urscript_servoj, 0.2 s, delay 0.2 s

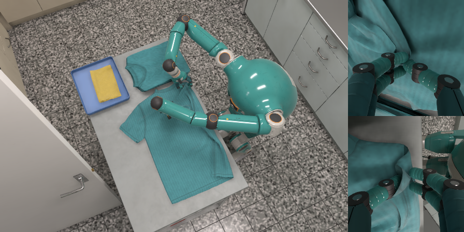R joints 95 101 -59 125 -51 87 61, 332 -258 28, -36 28 -89, -90 15 41, 7, tips 0 -12 144, 12 12 146, -12 12 146. L joints 130 3 -70 27 110 -101 -130, 503 -174 37, -35 -15 -93, 94 -11 -33, 0, tips 0 5 143, 12 -5 145, -12 -6 146. Torso joints 341. Base. Camera 852 568 1794, -18 -36 -92, -88 47 -1
servoj([1.6536, 1.7544, -1.0254, 2.1884, -0.8921, 1.5233, 1.0562]) # right
rq_move(241) # right
set_thumb([0.000, -0.012, 0.144]) # right
set_index([0.012, 0.012, 0.146]) # right
set_middle([-0.012, 0.012, 0.146]) # right
servoj([2.2704, 0.0565, -1.2187, 0.4650, 1.9282, -1.7683, -2.2686]) # left
rq_move(255) # left
set_thumb([0.000, 0.005, 0.143]) # left
set_index([0.012, -0.005, 0.145]) # left
set_middle([-0.012, -0.006, 0.146]) # left
set_torso([0.341])
set_base([0.000, 0.000, 0.0000])

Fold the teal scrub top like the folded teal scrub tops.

servoj([1.6473, 1.8698, -0.9982, 2.2296, -0.8892, 1.4810, 0.9536]) # right
rq_move(213) # right
set_thumb([0.000, -0.020, 0.146]) # right
set_index([0.012, 0.018, 0.146]) # right
set_middle([-0.012, 0.019, 0.146]) # right
servoj([2.2709, 0.0546, -1.2190, 0.4610, 1.9281, -1.7691, -2.2706]) # left
set_thumb([0.000, -0.007, 0.137]) # left
set_index([0.012, 0.004, 0.141]) # left
set_middle([-0.012, 0.005, 0.141]) # left
